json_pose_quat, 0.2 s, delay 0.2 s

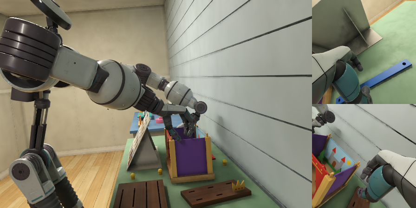R 612 -217 1005, 28 12 -95, 87 39 30, 27, tips 22 34 153, 30 81 155, 6 81 154. L 698 337 810, 0 0 -100, 100 0 0, 32, tips 24 -22 137, 23 -95 142, 8 -55 93. Base. Camera 474 -1225 1252, 4 99 -11, 100 -5 -9
{"right": {"position": [0.612, -0.217, 1.005], "rotation": [0.084, 0.539, 0.828, 0.128], "gripper": 0.027, "thumb": [0.022, 0.034, 0.153], "index": [0.030, 0.081, 0.155], "middle": [0.006, 0.081, 0.154]}, "left": {"position": [0.698, 0.337, 0.810], "rotation": [0.001, -0.706, -0.708, 0.002], "gripper": 0.032, "thumb": [0.024, -0.022, 0.137], "index": [0.023, -0.095, 0.142], "middle": [0.008, -0.055, 0.093]}, "base": [0.000, 0.000, 0.000]}

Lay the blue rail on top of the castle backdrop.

{"right": {"index": [0.030, 0.082, 0.154]}, "left": {"position": [0.697, 0.336, 0.793], "rotation": [0.001, -0.706, -0.709, 0.000], "gripper": 0.026, "thumb": [0.024, -0.025, 0.134], "index": [0.024, -0.090, 0.137]}}
